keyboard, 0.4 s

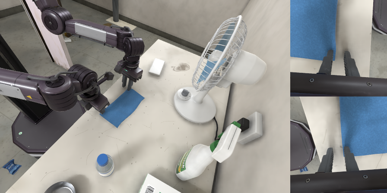R -123 516 310, 9 99 12, 81 0 -59, 22. L -21 517 452, -9 99 -12, -80 0 59, 22. Camera 1333, 11 79 61, 99 -13 0

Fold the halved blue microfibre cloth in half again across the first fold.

R> a1 r15 s1 l1 L> a1 r7
